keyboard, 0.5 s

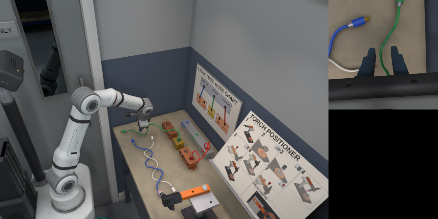R -107 1042 1140, -17 95 28, -25 -31 92, 26. Camera 1975, 2 62 78, 100 -4 0

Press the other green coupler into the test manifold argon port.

> a53 f10 w27 k11 e13 j11
